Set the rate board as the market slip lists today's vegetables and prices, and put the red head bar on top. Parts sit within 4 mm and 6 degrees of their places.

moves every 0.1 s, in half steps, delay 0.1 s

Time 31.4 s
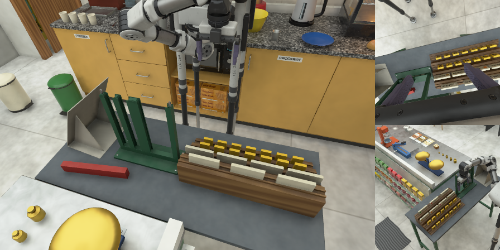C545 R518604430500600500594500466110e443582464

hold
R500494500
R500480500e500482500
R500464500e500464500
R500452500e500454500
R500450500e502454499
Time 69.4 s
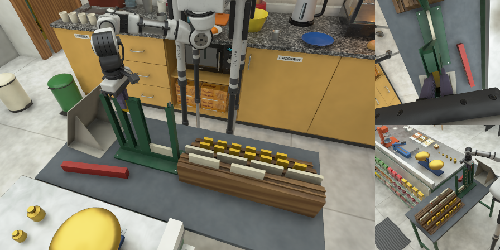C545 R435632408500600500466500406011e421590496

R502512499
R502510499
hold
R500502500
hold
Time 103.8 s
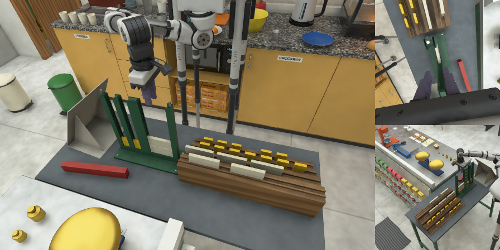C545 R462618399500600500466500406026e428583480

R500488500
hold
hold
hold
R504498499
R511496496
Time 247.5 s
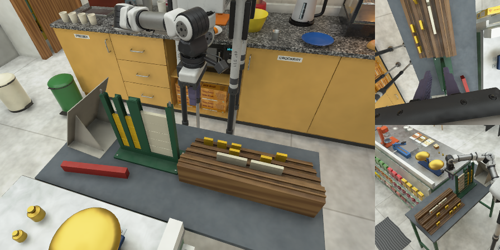C545 R499614389499600500466500406026e443574458

R560552497
R554564497e511532465
R552576499e507552459
R554584503e510552461
R556588502
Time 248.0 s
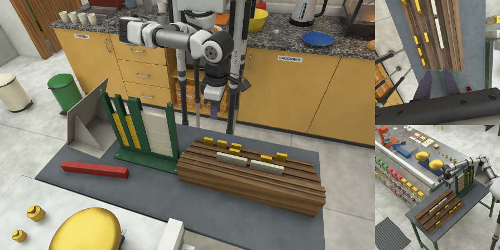C545 R515631388500600500466500406026e447581448

R558590502
R558594504
R554596503
R544594504
R533588504
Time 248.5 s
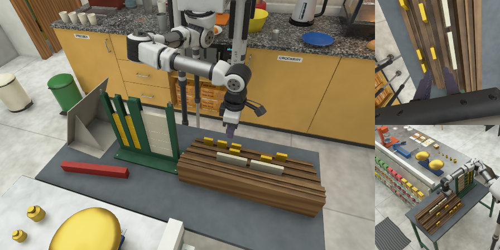C545 R529656389499600500466500406026e453592438

R522578501
R512568498
R506554498
R502544499
R500538500
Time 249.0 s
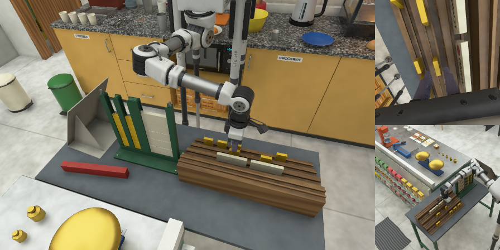C545 R534674389500600500466500406026e456601434

R499534503
R501532502
R501530502
R498522501
R497514499
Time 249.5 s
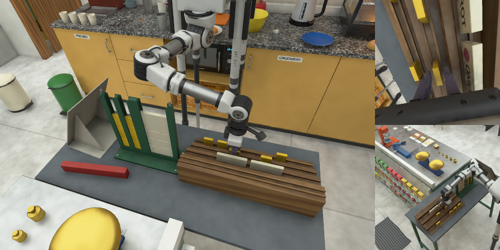C545 R534683390500600500466500406026e456606433

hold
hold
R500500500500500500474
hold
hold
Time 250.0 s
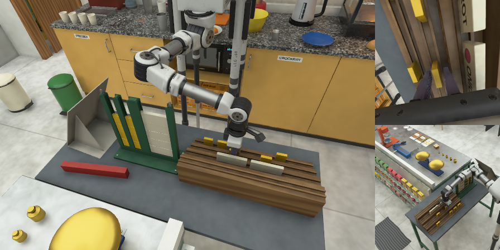C545 R533684389500600500466500406024e456607433

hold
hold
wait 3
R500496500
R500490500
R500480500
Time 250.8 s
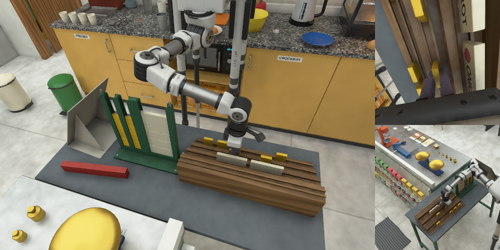C545 R533684390500600500466500406011e456607433

R500470500
R500460500
R498450501
R496438501
R494426502
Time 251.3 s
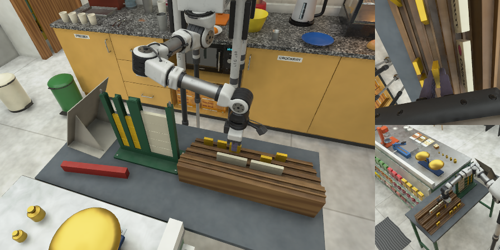C545 R533674390500600500466500406011e456602434

R490416501
R482408502
R469406502
R458408501
R448410501
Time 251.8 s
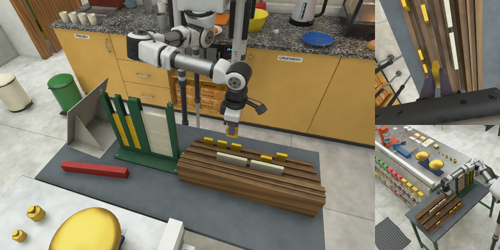C545 R528650390500600500466500406011e453591439

R441412499
R439412500
R439410500
R437410502
R436414505
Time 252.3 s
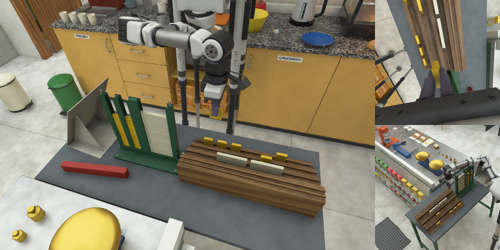C545 R512626390500600500466500406011e446581449

R435424507
R431434509
R425442510
R420452512
R417462517
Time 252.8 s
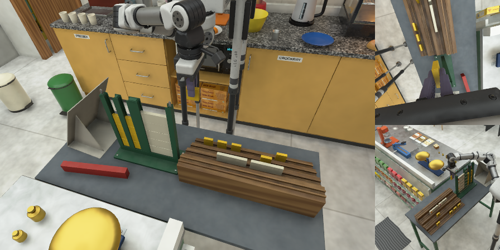C545 R494608392500600500466500406011e441575460

R413472523
R407482525
R401492527
R396498529
R395502531
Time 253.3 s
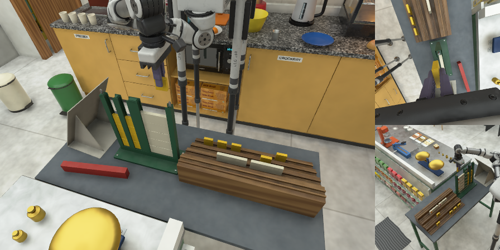C545 R469602399500600500466500406011e433576473

R400504530e477508556
R409504524e486492553
R422502520e491492543
R432504519
R446510514
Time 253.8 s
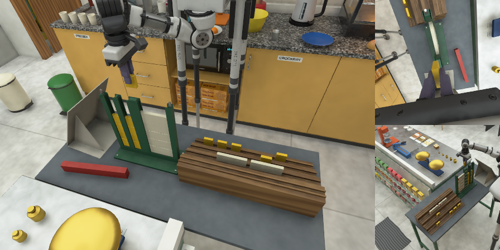C545 R445603406500600500466500406011e427577487

R458516512
R469524508
R477532508
R487536504
R492534501
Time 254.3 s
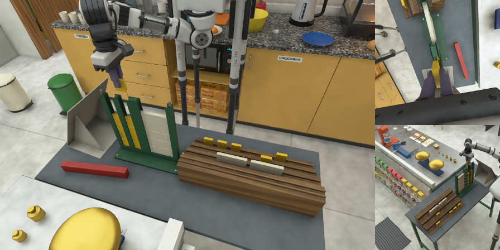C545 R436609408500600500466500406011e425581492

R497524499
R500516500
R500508500
hold
hold
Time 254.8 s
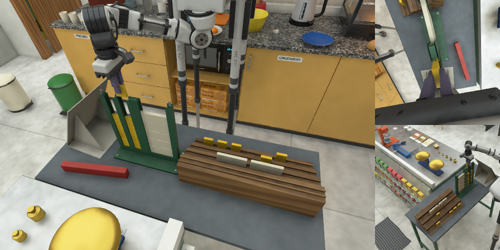C545 R435614408500600500466500406011e423584493

R502500499
R502504499e501494504
R502510499e503490508
R500512500e503490508
R501512502e503492508
R501510502e502494506
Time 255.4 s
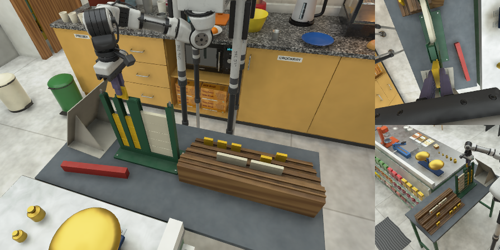C545 R435616408500600500466500406011e424583494

R500510500e500498506
R500512500
R500512500
R500512500
R500512500
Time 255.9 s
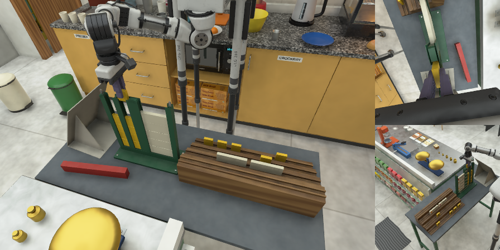C545 R435619408500600500466500406011e424583495

R500512500
R500512500
R500512500
R500512500
R500512500
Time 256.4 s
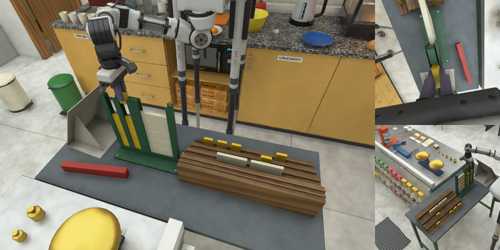C545 R435622408500600500466500406011e423584495

R500512500
R500512500
R500512500
R500510500
R500510500
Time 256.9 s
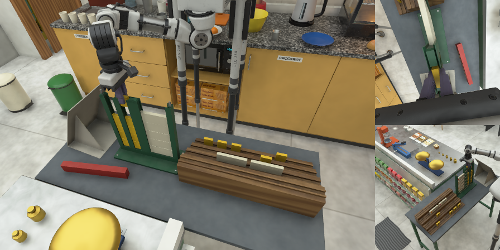C545 R435626408500600500466500406011e423586496

R500512500
R500512500
R500512500
R501512502
R501512502
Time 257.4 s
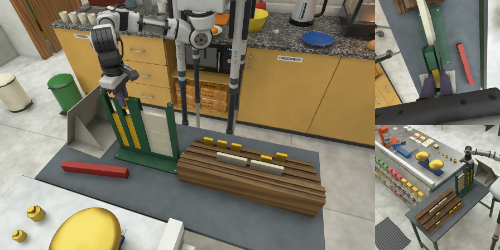C545 R435629408500600500466500406011e422587496

R500510500
R500510500
R500512500
R500512500
R500512500
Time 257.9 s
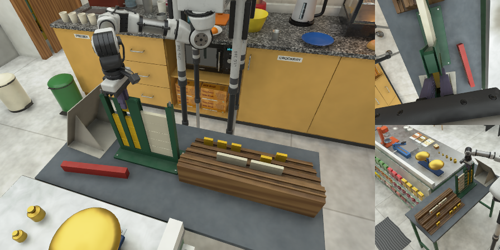C545 R435632408500600500466500406011e422589496

R500512500
R500512500
R500510500
R500510500
R500510500
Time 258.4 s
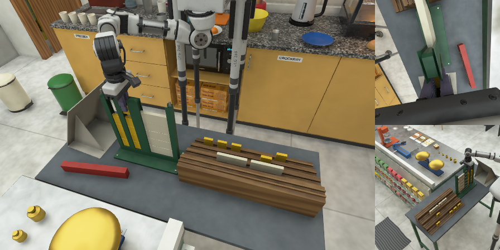C545 R435635408500600500466500406011e421590497

R498508501
hold
R500500500
hold
R500500500500500500515
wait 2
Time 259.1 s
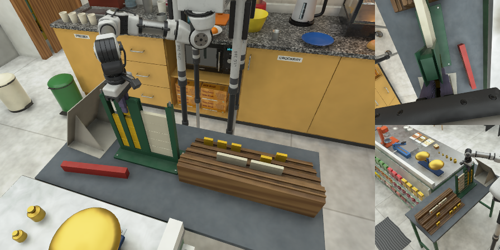C545 R435636408500600500466500406011e421591497

hold
R500498500
R500492500
R499486498
R499472498
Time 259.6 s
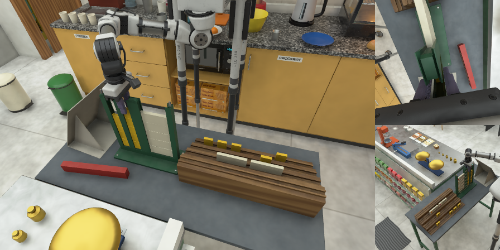C545 R435635409500600500466500406026e421591497

R499458498
R500444500
R500436500
R502440499
R502450499
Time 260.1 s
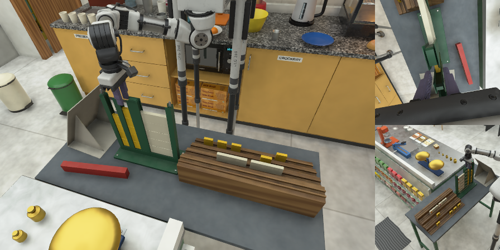C545 R435623408500600500466500406026e423585496

R500464500
R500478500
hold
R500498500
hold
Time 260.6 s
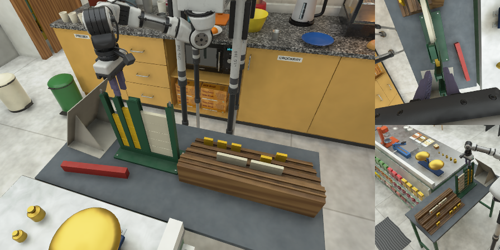C545 R435615408500600500466500406026e424581495

hold
R504498499
R509496497
R521490493
R531486492
R544486492
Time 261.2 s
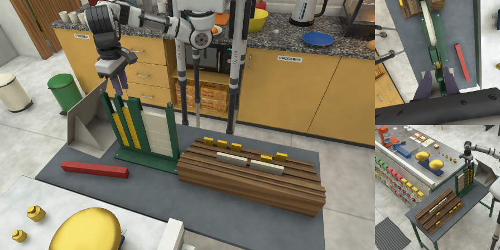C545 R438614407500600500466500406026e425580494

R555488494
R569492498
R580498500
R593500500
R602498501
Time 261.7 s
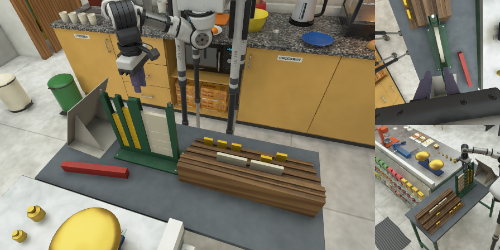C545 R456612406500600500466500406026e427577489

R609498503
R609500505
R609500503e516500448
R606500502e518506441
R603500499
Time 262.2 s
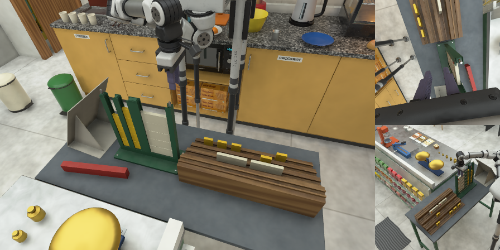C545 R484611407499600500466500406026e432573480

R603498499e532494439
R597500501e530508433
R589504502e531506441
R575510502
R564516502e525508456
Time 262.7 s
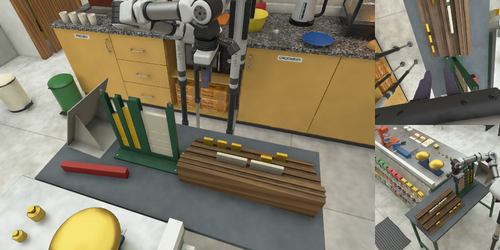C545 R510612407499600500466500406026e440573463

R554526503e518530452
R545536502e514530459
R536546500
R528552501
R519562500
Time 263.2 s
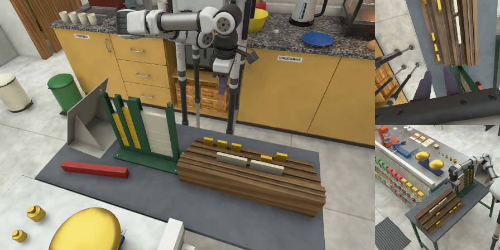C545 R522621408500600500466500406026e445577453

R514574497
R508586497
R503594501
R499602503
R501608502
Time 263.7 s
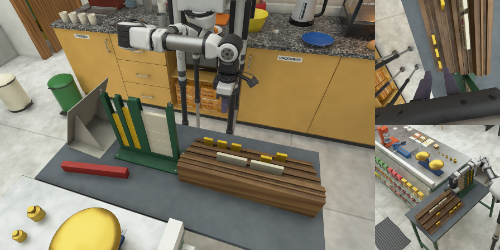C545 R525643408500600500466500406026e445585449

R502608499
R501604497
R499596498
R500588500
R500578500
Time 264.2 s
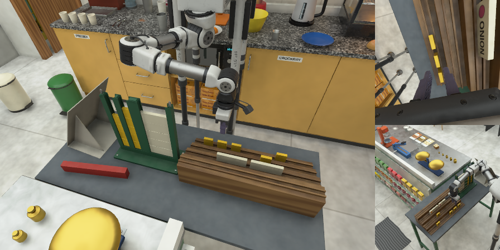C545 R525670408500600500466500406026e444598445

R498566501
R498552501
R498542501
R500534500
R500532500
